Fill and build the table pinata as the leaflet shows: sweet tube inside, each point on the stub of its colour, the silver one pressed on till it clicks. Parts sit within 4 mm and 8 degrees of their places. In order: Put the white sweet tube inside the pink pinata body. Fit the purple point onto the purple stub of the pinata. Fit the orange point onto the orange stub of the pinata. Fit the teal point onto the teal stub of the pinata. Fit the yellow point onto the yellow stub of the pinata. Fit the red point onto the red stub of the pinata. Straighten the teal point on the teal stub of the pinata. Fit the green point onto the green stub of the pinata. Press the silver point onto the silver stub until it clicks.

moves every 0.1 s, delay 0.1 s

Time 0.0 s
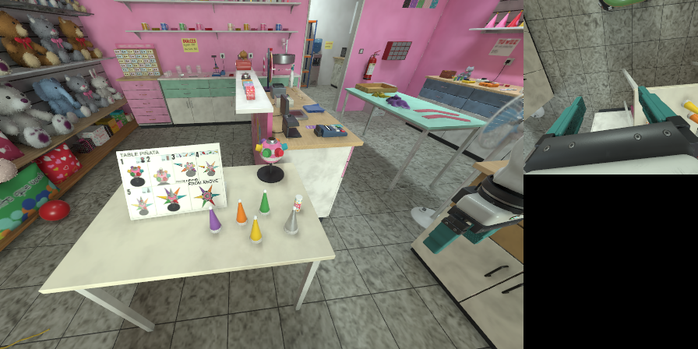C538 R603588303500600500402500480094e645538233 E488538

hold
B502500500
B507500500
B514501501
B520502501
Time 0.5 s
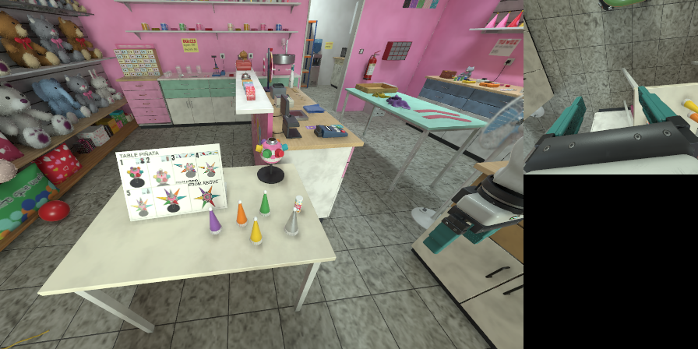C538 R603588303500600500402500480094e645538233 E488538

B526502501
B531502501
B535502501
B537503501
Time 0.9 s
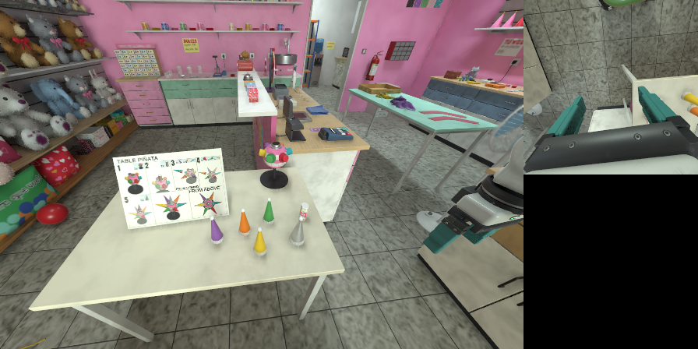C538 R603588303500600500402500480094e646538231 E488538

B538503501
B538503501
B537503501
B534502502
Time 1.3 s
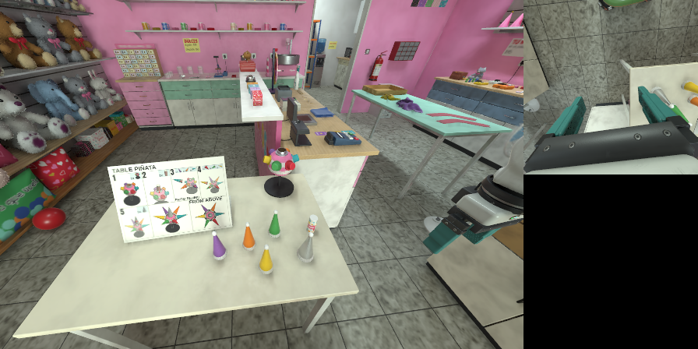C538 R603588303500600500402500480094e646538231 E488538

B530502502
B525502501
B518501500
B511500500
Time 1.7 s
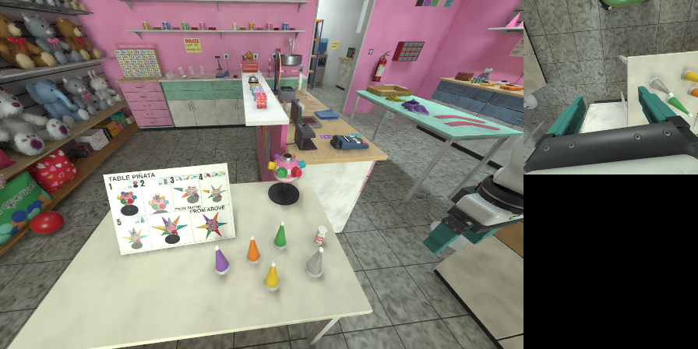C538 R603588303500600500402500480094e646538232 E488538

B505500500
B505502499
B510505496
B516507494
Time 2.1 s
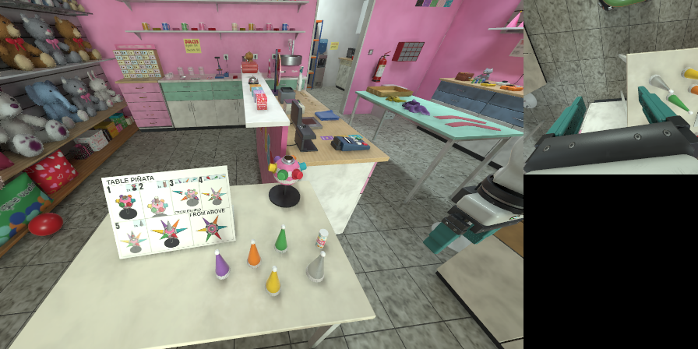C538 R603588303500600500402500480094e645538233 E488538

B522509492
B527511489
B532514487
B535515486
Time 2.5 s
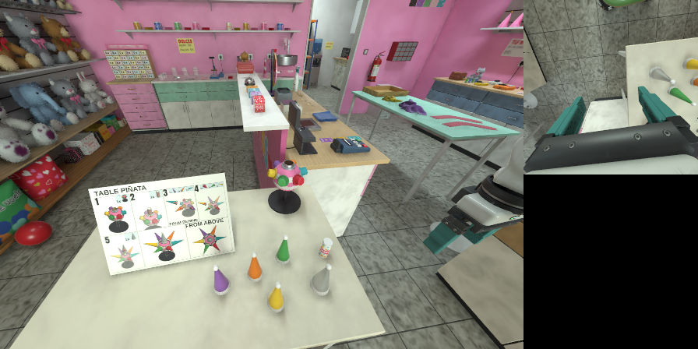C538 R603588303500600500402500480094e646538232 E488538

B537516486
B538516486
B538516485
B537515486
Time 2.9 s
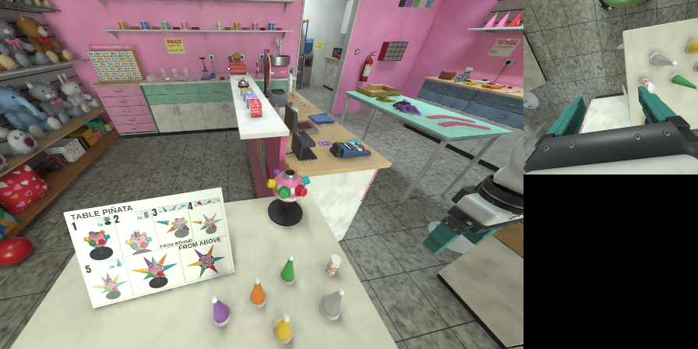C538 R603588303500600500402500480094e646538231 E488538

B533514488
B529512489
R500499499 B524510491
B517508493
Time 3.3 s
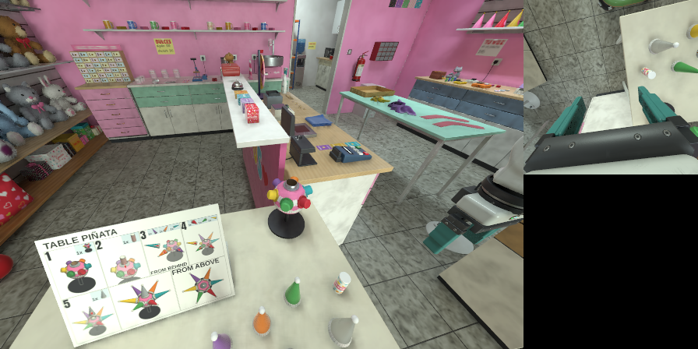C538 R603588303500600500402500480094e646538232 E488538

B511504496
hold
hold
hold
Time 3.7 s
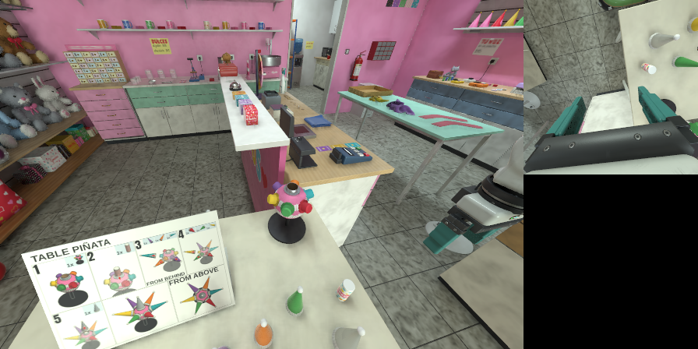C538 R603588303500600500402500480094e645538233 E488538

hold
hold
hold
E495509
E483530
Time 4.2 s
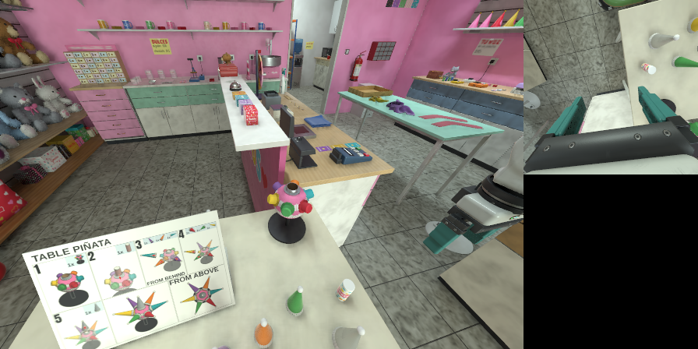C538 R603588303500600500402500479094e645538233 E488538

E471550
E468555
E477539
hold
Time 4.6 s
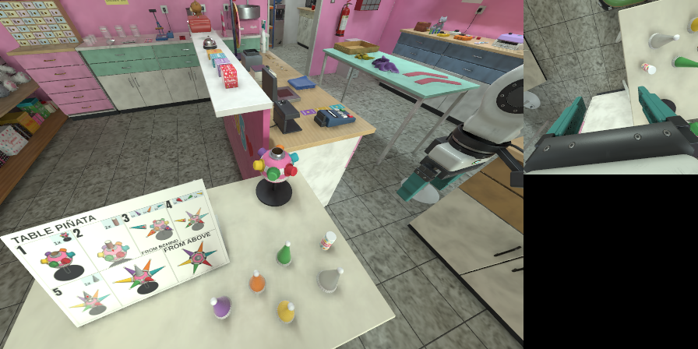C549 R594584316500600500405500469094e644535251 E482549

hold
hold
hold
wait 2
R498501499500501500465
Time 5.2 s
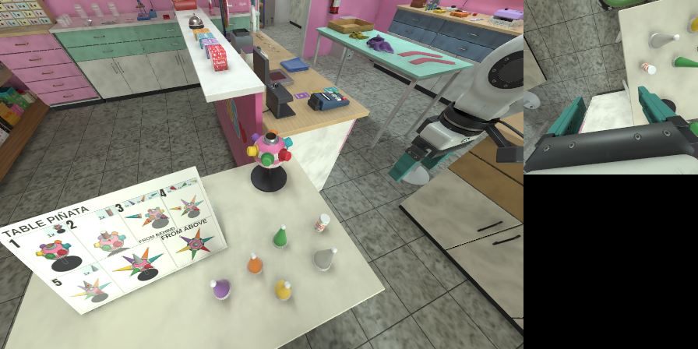C552 R592583319500600500406500466094e643534256 E480552

R496503499500503500500
R491507497500506500500
R485512495500510500500
R479517493500514500500
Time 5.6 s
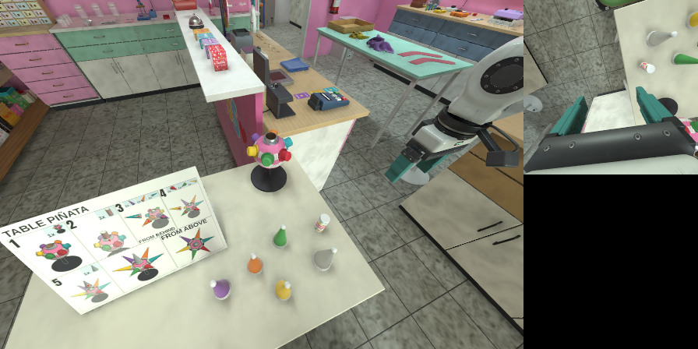C552 R589585318500600500404500472083e643535256 E480552

R475520492500517500500
R473521491500518500500
R472522491500519500500
R471522491500519500500
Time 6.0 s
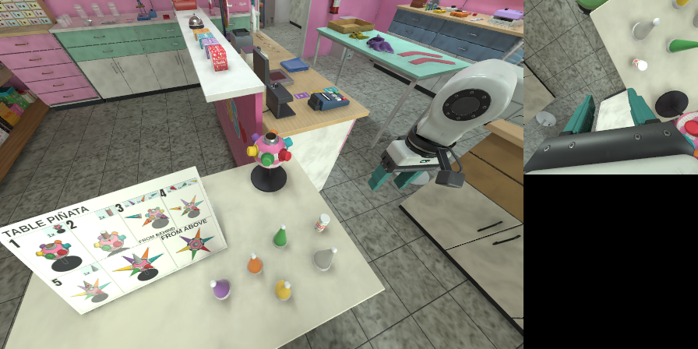C552 R578594315500600500400500497059e641540260 E480552

R472523491500519500500e489522514
R472522491500519500500
R472522491500519501500
R472522491500519501500
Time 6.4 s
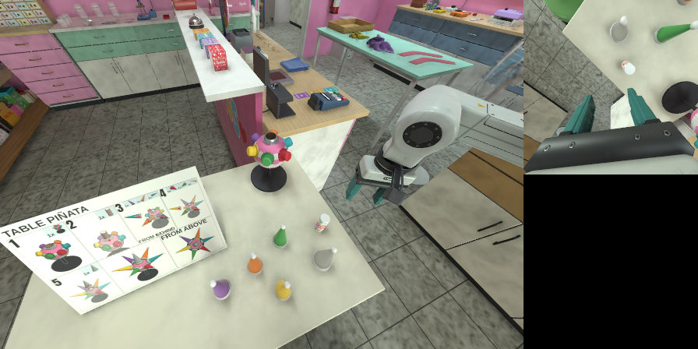C552 R566604311500600500403500525059e636548267 E480552

R472523491500519500500
R472522491500518500500
R473521492500518500500e483525511
R477518493500516500500e485523508
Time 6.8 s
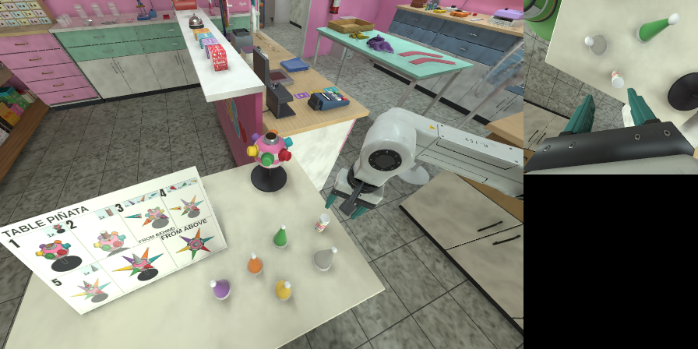C552 R553615307500600500415500553059e628560274 E480552

R482514494500512500500e487518506
R489509496500508500500
R494505498500504500500
R497502499
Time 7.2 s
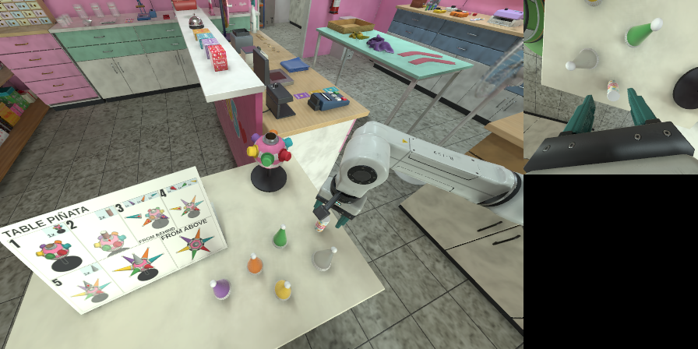C552 R548619306500600500423500564059e624565276 E480552

hold
R500499500
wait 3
R501502501
R502506502
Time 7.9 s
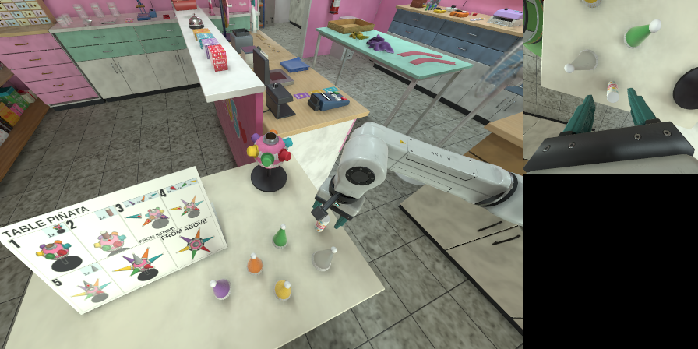C552 R547619306500600500423500564059e624565276 E480552

R505514505
R508522509
R510527511
R510528510
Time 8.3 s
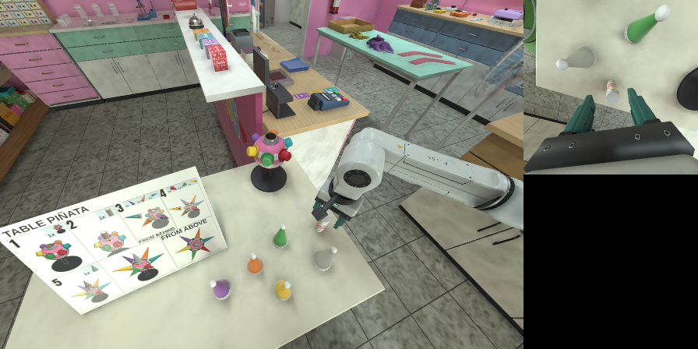C552 R549625308500600500423500564059e625567274 E480552

R507523508501501500500e500511492
R504517506
R502511503
R501507501
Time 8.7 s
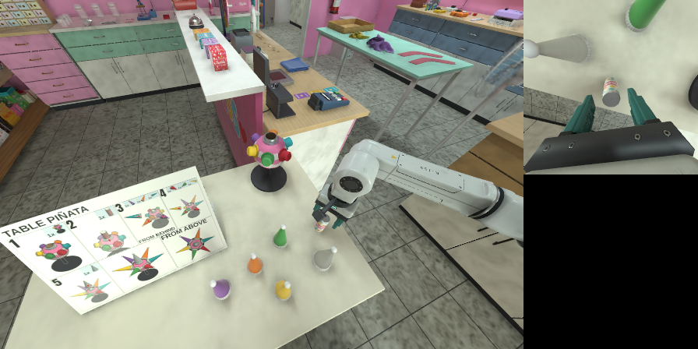C552 R553635311500600500424500564059e625570271 E480552

hold
hold
hold
hold
R500499500500500501460
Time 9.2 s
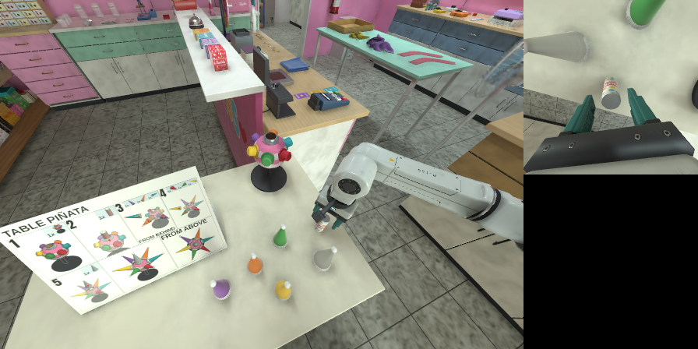C552 R553637312500600500423500564059e624571271 E480552

R500500500500500501460
R500500500500500500460
R500500500500500499460
R501499500500500500460
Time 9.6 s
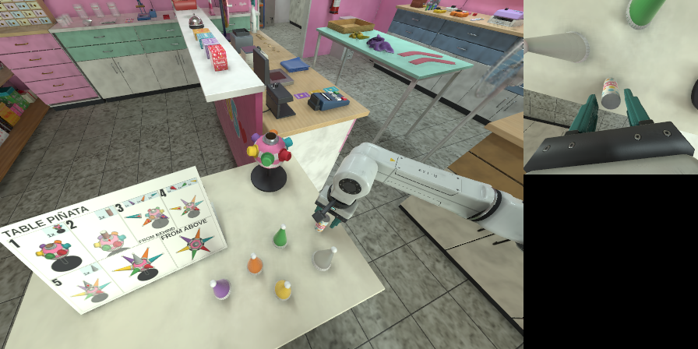C552 R553637312500600500423500564043e625571271 E480552

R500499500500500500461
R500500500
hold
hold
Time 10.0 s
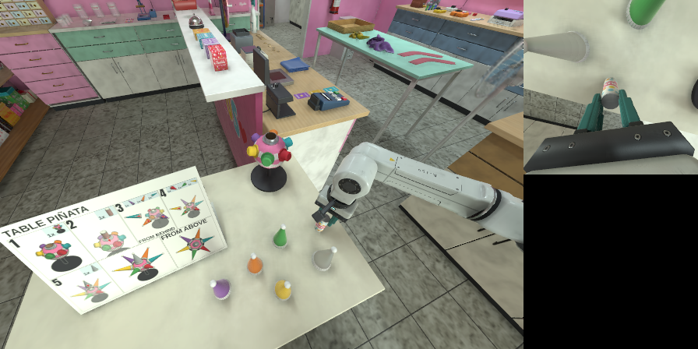C552 R553637312500600500423500564030e625571271 E480552

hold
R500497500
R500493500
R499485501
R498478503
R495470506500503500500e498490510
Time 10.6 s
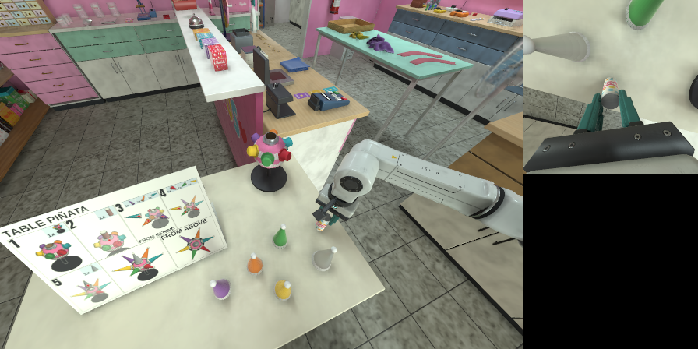C552 R553634312500600500424500564031e625569272 E480552

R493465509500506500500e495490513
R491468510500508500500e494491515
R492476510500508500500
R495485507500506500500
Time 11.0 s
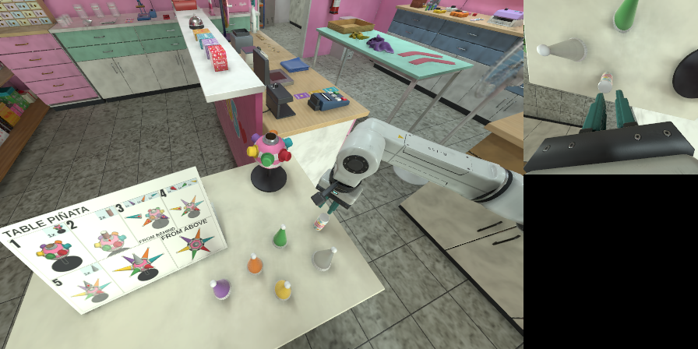C552 R550621315500600501428500570016e623565277 E480552

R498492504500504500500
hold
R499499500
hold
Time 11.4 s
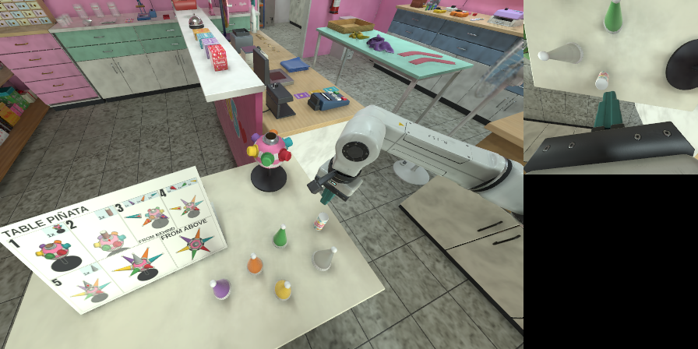C552 R549616317500600500433500574000e622563280 E480552

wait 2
R500500500500500500540
R500500500500500500540
R500500500500500500540
R500500500500500500540
R500499500500500500540
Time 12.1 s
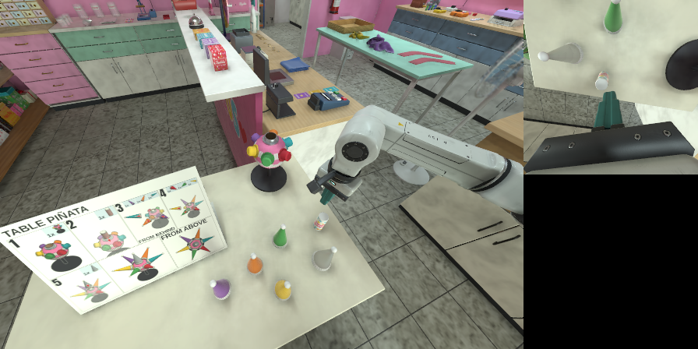C552 R548616317500600500433500574000e622563280 E480552

R500499500500500500540
R500500500500500500540
R500500500500500500537
hold
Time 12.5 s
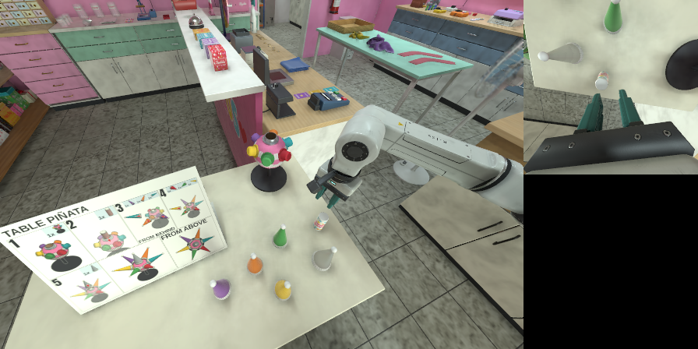C552 R548616318500600500433500574035e622563280 E480552

hold
hold
hold
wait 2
R501503499
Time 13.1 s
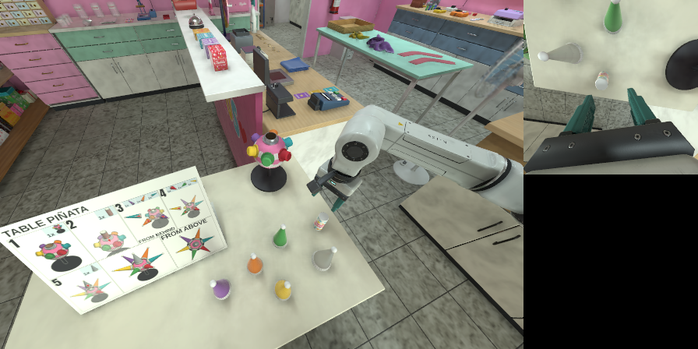C552 R548616318500600500433500574059e622563280 E480552

R501507498
R503516495
R505526493
R506532491e502517485
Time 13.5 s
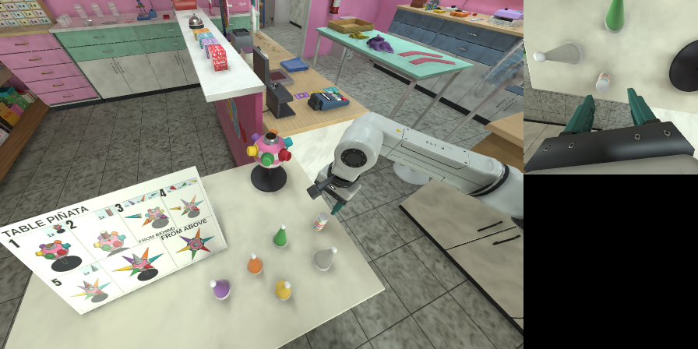C552 R550623316500600500433500574059e623566277 E480552

R505533491e500518485
R504528493
R503521496
R502513498
